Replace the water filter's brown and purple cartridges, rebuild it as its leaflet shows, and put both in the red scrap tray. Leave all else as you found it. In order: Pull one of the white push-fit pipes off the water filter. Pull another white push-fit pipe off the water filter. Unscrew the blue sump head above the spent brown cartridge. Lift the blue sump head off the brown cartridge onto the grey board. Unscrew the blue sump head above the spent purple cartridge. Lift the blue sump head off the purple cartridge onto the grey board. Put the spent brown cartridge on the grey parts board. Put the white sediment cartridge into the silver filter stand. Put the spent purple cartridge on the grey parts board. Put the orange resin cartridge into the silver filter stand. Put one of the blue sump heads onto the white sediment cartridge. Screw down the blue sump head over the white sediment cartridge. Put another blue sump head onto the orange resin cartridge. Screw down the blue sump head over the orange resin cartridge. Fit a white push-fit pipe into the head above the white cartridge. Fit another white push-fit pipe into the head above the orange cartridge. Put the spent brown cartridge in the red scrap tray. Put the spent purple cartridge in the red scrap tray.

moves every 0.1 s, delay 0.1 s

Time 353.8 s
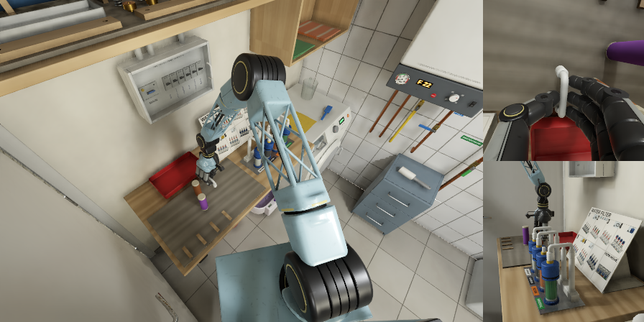C552 R455741411491599489435486425008t500483675i530515678m500515678r470514678e510576378

R500463500e506472487
R500446501e510461481
R502443500e513460480
R508443507
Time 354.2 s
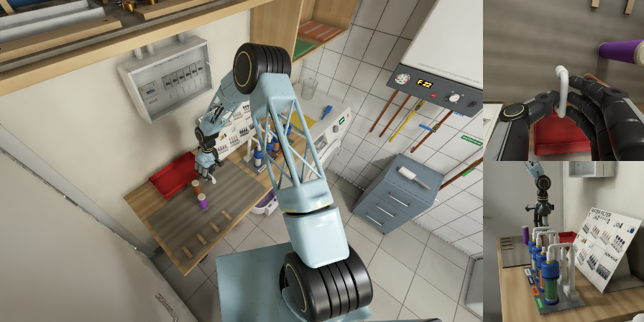C552 R454729411491599490435486425008t500483675i530515678m500514678r470514678e512566374

R517448514
R530459524
R540470532
R545478536498500501500
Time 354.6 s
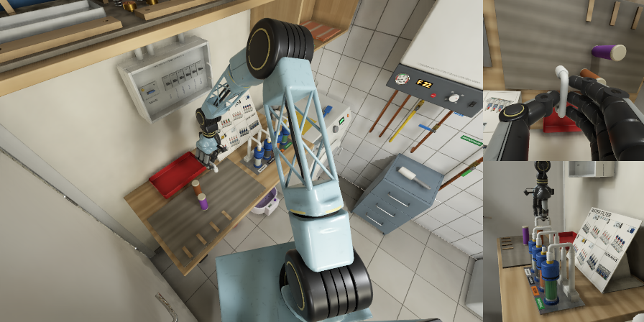C552 R463706418491599490435486425008t500483675i530515678m500514678r470514678e525553368

R546479537
R545479536
R544479536500501500500
R545481536499501500500
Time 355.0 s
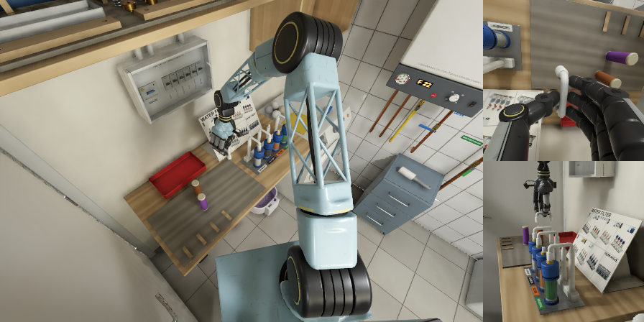C552 R479699431490599489435485425008t500483675i530515678m500514678r470514678e536552369

R546482537
R547485537
R546489537
R547495537500501501500
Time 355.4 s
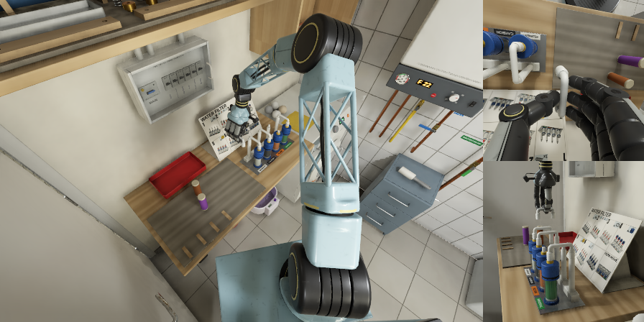C552 R497691446489599488435484426008t500483675i530515678m500514678r470514678e547554371

R547498539
R549501539
R547500538499500500500
R547501537
